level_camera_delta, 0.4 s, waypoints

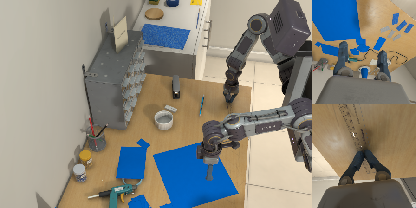R 346 1383 1405, 0 100 0, -100 0 6, 0. L 159 1094 784, 0 100 0, -4 0 -100, 72. Base. Camera 1400, -1 71 71, 100 2 0

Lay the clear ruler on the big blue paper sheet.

R500502500500500500501 L500500500 B500500500
